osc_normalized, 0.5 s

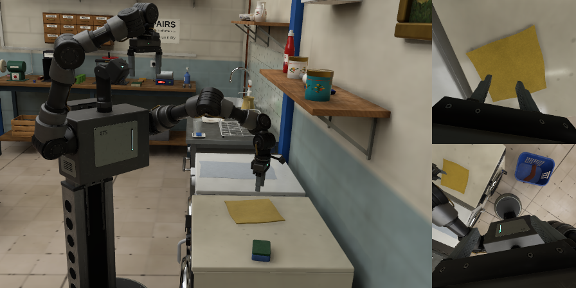R 316 9 612, 0 0 -100, 0 -100 0, 110. L 580 429 117, -4 2 -100, 34 -94 -3, 52. Camera 1528 -956 806, -63 72 -29, 74 67 4

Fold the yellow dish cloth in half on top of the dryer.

[0.000, 0.000, 0.000, 0.000, 0.000, 0.000, -1.00, 0.126, -0.115, 0.153, 0.047, 0.004, 0.549, 0.29]
